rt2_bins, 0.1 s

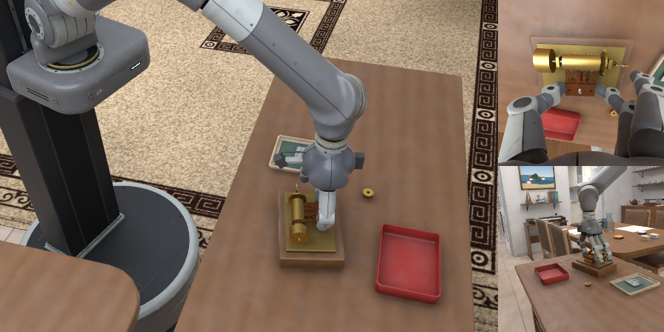R 720 14 79, 0 0 -100, -50 87 0, 50, tips 0 -39 176, 30 95 177, 0 34 178, -30 106 171. Camera 977 -684 898, -38 61 -69, 85 53 0

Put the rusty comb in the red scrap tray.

0 128 128 129 128 128 128 196 128 128 128 128 128 128 128 128 128 128 128 128
